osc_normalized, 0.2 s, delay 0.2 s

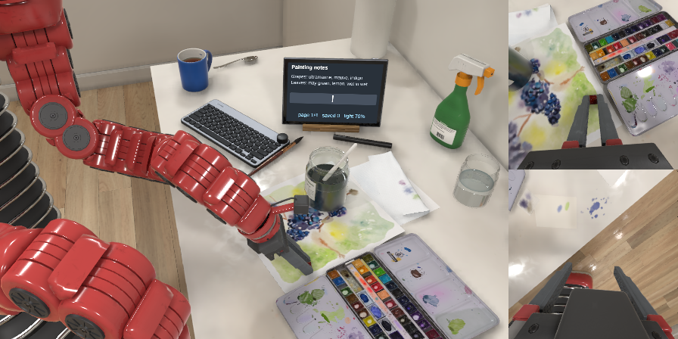R 692 -181 837, 0 0 -100, 0 -100 0, 80. L 701 178 767, 42 34 -84, 62 -79 0, 15. Camera 931 -345 1528, -40 62 -68, 85 52 -2

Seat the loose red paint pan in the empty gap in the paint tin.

[0.000, 0.000, 0.000, 0.000, 0.000, 0.000, -1.00, 0.017, 0.003, 0.142, 0.009, -0.010, 0.028, 0.99]
